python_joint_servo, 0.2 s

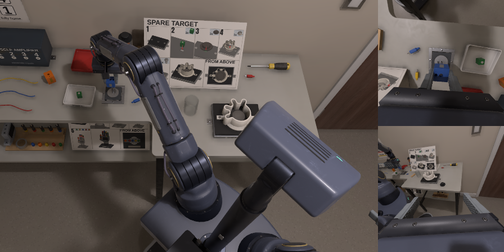R joints 40 0 -3 107 44 87 65, 356 -296 343, 36 81 -46, 88 -45 -11, 110. L joints 72 34 -9 67 2 60 -35, 169 733 104, 1 0 -100, -71 71 0, 33. Torso joints 532. Base. Camera -274 3 1236, 40 28 -87, 69 -72 9
right.servo_j([0.703, -0.009, -0.057, 1.875, 0.760, 1.513, 1.127])
right.gripper.move(0.110)
left.servo_j([1.262, 0.594, -0.160, 1.163, 0.035, 1.044, -0.606])
left.gripper.move(0.033)
torso.move(0.532)
base.move(0.000, 0.000, 0.000)

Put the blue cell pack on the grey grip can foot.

left.servo_j([1.285, 0.640, -0.130, 1.166, 0.022, 0.993, -0.599])
left.gripper.move(0.000)
